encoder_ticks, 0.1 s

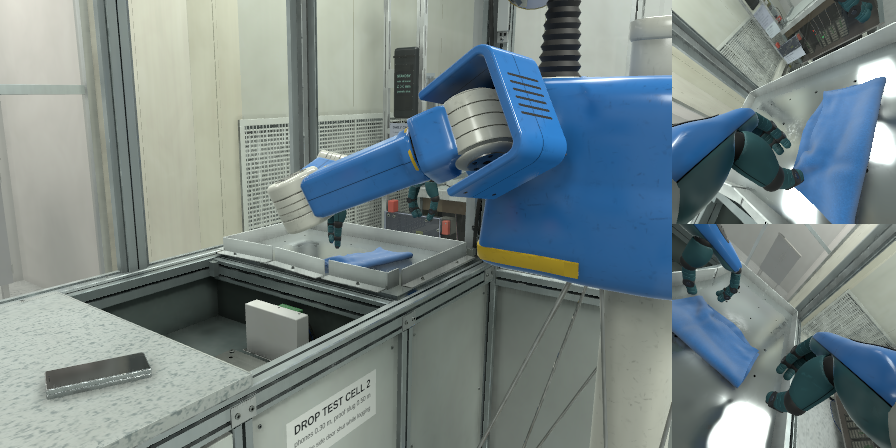R joints 9 20 2 139 9 -109 22, 465 -264 118, 5 -1 -100, 98 -21 5, 30, tips 15 24 124, 21 69 125, 4 70 125. L joints 62 27 -59 86 53 -60 21, 602 -77 66, 0 0 -100, -69 73 0, 36, tips 15 -21 125, 21 -72 125, 4 -73 126. Torso joints 568. Base. Camera -297 1019 418, 62 -75 -21, -77 -63 -1
2152,2272,2071,3628,2154,811,2303,30,15,24,124,21,69,125,4,70,125,2750,2351,1377,3030,2654,1365,2289,36,15,-21,125,21,-72,125,4,-73,126,568,0,0,2048

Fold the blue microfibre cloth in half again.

2151,2272,2071,3629,2154,811,2303,31,15,24,125,21,69,125,4,69,125,2753,2362,1379,3021,2742,1387,2153,37,15,-21,125,21,-73,125,4,-73,126,568,0,0,2048
